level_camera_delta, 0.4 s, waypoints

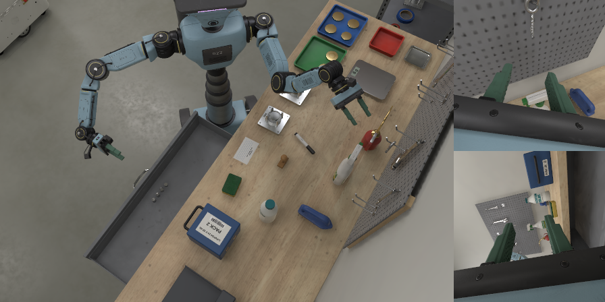R -538 1636 700, 84 -1 -55, 1 100 0, 45. L 463 1322 706, 54 35 -77, -84 24 -48, 51. Camera 2656, -3 92 40, 100 3 0

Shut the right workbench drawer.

R500597501 L500501500500500500500
